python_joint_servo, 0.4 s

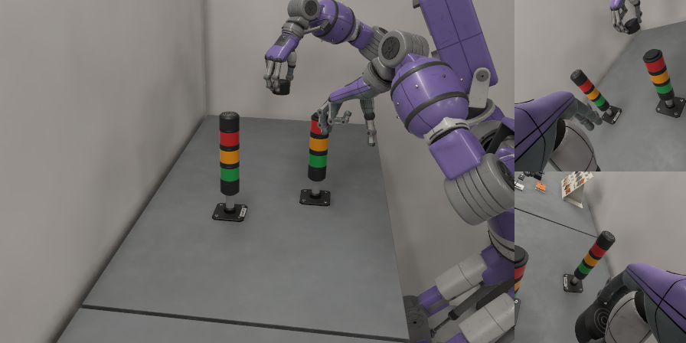R joints -16 121 75 84 121 -78 -19, 537 -274 285, 0 -1 -100, 70 72 0, 41, tips 15 18 124, 24 74 125, 6 74 125, -10 43 56. L joints 140 54 -59 113 104 -92 25, 433 141 301, 0 0 -100, -75 66 0, 91, tips 15 7 124, 24 -100 126, 7 -100 125, -10 -40 66. Torso joints 329. Base. Camera 683 1193 718, -5 -90 -43, -100 5 1
right.servo_j([-0.279, 2.108, 1.317, 1.459, 2.106, -1.362, -0.338])
right.gripper.move(0.041)
right.move_thumb(0.015, 0.018, 0.124)
right.move_index(0.024, 0.074, 0.125)
right.move_middle(0.006, 0.074, 0.125)
right.move_ring(-0.010, 0.043, 0.056)
left.servo_j([2.443, 0.944, -1.023, 1.977, 1.813, -1.605, 0.441])
left.gripper.move(0.091)
left.move_thumb(0.015, 0.007, 0.124)
left.move_index(0.024, -0.100, 0.126)
left.move_middle(0.007, -0.100, 0.125)
left.move_ring(-0.010, -0.040, 0.066)
torso.move(0.329)
base.move(0.000, 0.000, 0.000)

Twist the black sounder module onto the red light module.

right.servo_j([-0.250, 2.115, 1.357, 1.603, 2.205, -1.376, -0.357])
right.gripper.move(0.027)
right.move_thumb(0.019, 0.059, 0.110)
right.move_index(0.022, 0.052, 0.119)
right.move_middle(0.005, 0.054, 0.118)
left.move_middle(0.007, -0.099, 0.125)
left.move_ring(-0.010, -0.041, 0.065)
